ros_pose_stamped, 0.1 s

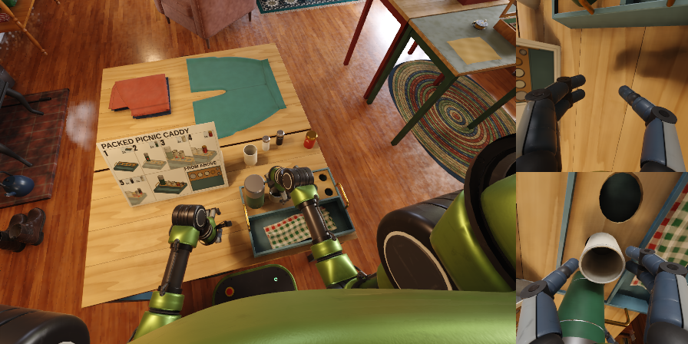R 434 -173 871, 0 1 -100, -90 -43 -1, 67, tips 0 -42 145, 12 41 146, -12 41 147. L 369 76 858, 45 -22 -87, -89 -4 -45, 48, tips 0 33 146, 12 -31 147, -12 -32 147. Base. Camera 94 -15 1744, 45 -11 -89, -23 -97 0
right_pose: {position: {x: 0.4340, y: -0.1733, z: 0.8707}, orientation: {x: -0.844, y: 0.536, z: 0.001, w: 0.004}}
right_gripper: {position: 0.0665}
right_thumb: {thumb_x: 0.0000, thumb_y: -0.0423, thumb_z: 0.1452}
right_index: {index_x: 0.0115, index_y: 0.0412, index_z: 0.1465}
right_middle: {middle_x: -0.0115, middle_y: 0.0413, middle_z: 0.1467}
left_pose: {position: {x: 0.3690, y: 0.0757, z: 0.8582}, orientation: {x: -0.680, y: 0.686, z: -0.243, w: 0.085}}
left_gripper: {position: 0.0477}
left_thumb: {thumb_x: 0.0000, thumb_y: 0.0331, thumb_z: 0.1457}
left_index: {index_x: 0.0115, index_y: -0.0315, index_z: 0.1467}
left_middle: {middle_x: -0.0115, middle_y: -0.0320, middle_z: 0.1468}
base: {forward: 0.0000, left: 0.0000, turn_left: 0.000}

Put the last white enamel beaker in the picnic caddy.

right_pose: {position: {x: 0.4447, y: -0.1689, z: 0.9067}, orientation: {x: -0.844, y: 0.536, z: 0.001, w: 0.004}}
right_gripper: {position: 0.0673}
right_thumb: {thumb_x: 0.0000, thumb_y: -0.0428, thumb_z: 0.1452}
right_index: {index_x: 0.0115, index_y: 0.0411, index_z: 0.1465}
right_middle: {middle_x: -0.0115, middle_y: 0.0419, middle_z: 0.1467}
left_thumb: {thumb_x: 0.0000, thumb_y: 0.0329, thumb_z: 0.1457}
left_index: {index_x: 0.0115, index_y: -0.0316, index_z: 0.1467}
left_middle: {middle_x: -0.0115, middle_y: -0.0318, middle_z: 0.1470}
base: {forward: -0.0001, left: -0.0001, turn_left: 0.000}
